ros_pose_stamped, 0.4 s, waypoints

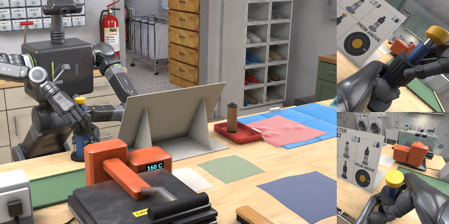R 496 -155 987, 3 50 -87, 100 -8 -1, 58, tips 15 11 124, 22 85 125, 4 85 125, -13 78 121, -27 80 110. L 504 -166 906, 51 -81 -28, -85 -53 -1, 37, tips 15 -22 124, 22 -73 125, 4 -76 125, -12 -80 121, -27 -88 110. Base. Camera 1957 -902 1539, -74 59 -31, 62 78 0
right_pose: {position: {x: 0.4957, y: -0.1552, z: 0.9871}, orientation: {x: -0.709, y: -0.656, z: -0.188, w: 0.179}}
right_gripper: {position: 0.0584}
right_thumb: {thumb_x: 0.0149, thumb_y: 0.0113, thumb_z: 0.1245}
right_index: {index_x: 0.0215, index_y: 0.0846, index_z: 0.1254}
right_middle: {middle_x: 0.0042, middle_y: 0.0848, middle_z: 0.1254}
right_ring: {ring_x: -0.0128, ring_y: 0.0783, ring_z: 0.1215}
right_little: {little_x: -0.0275, little_y: 0.0798, little_z: 0.1096}
left_pose: {position: {x: 0.5035, y: -0.1662, z: 0.9061}, orientation: {x: 0.699, y: -0.391, z: 0.526, w: 0.286}}
left_gripper: {position: 0.0373}
left_thumb: {thumb_x: 0.0154, thumb_y: -0.0220, thumb_z: 0.1237}
left_index: {index_x: 0.0216, index_y: -0.0726, index_z: 0.1251}
left_middle: {middle_x: 0.0039, middle_y: -0.0758, middle_z: 0.1251}
left_ring: {ring_x: -0.0117, ring_y: -0.0799, ring_z: 0.1205}
left_little: {little_x: -0.0272, little_y: -0.0875, little_z: 0.1097}
base: {forward: 0.0000, left: 0.0000, turn_left: 0.000}

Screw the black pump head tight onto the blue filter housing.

right_pose: {position: {x: 0.4972, y: -0.1542, z: 0.9865}, orientation: {x: -0.899, y: -0.353, z: -0.239, w: 0.097}}
right_gripper: {position: 0.0435}
right_thumb: {thumb_x: 0.0180, thumb_y: 0.0443, thumb_z: 0.1169}
right_index: {index_x: 0.0206, index_y: 0.0632, index_z: 0.1224}
right_middle: {middle_x: 0.0042, middle_y: 0.0729, middle_z: 0.1235}
right_ring: {ring_x: -0.0128, ring_y: 0.0786, ring_z: 0.1214}
right_little: {little_x: -0.0274, little_y: 0.0803, little_z: 0.1096}
left_pose: {position: {x: 0.5029, y: -0.1661, z: 0.9011}, orientation: {x: 0.702, y: -0.389, z: 0.522, w: 0.287}}
left_gripper: {position: 0.0223}
left_thumb: {thumb_x: 0.0164, thumb_y: -0.0544, thumb_z: 0.1128}
left_index: {index_x: 0.0208, index_y: -0.0534, index_z: 0.1202}
left_middle: {middle_x: 0.0039, middle_y: -0.0653, middle_z: 0.1226}
left_ring: {ring_x: -0.0114, ring_y: -0.0729, ring_z: 0.1198}
left_little: {little_x: -0.0274, little_y: -0.0886, little_z: 0.1097}
base: {forward: 0.0000, left: -0.0001, turn_left: 0.000}
